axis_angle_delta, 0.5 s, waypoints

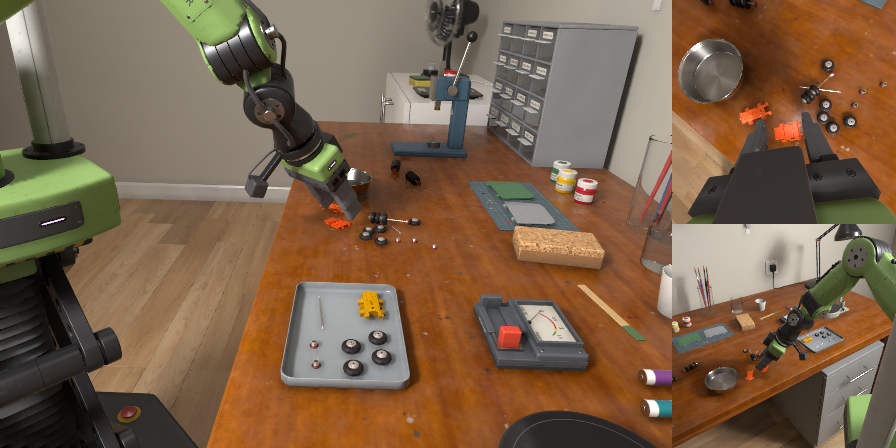R 285 460 34, 0 58 -81, 100 -1 0, 49. Camera 800 -46 319, -66 64 -41, 69 72 2

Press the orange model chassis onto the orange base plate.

position: -1.4 1.1 1.8; rotation: -0.40 0.11 -0.91 29.8; gripper: 2.4
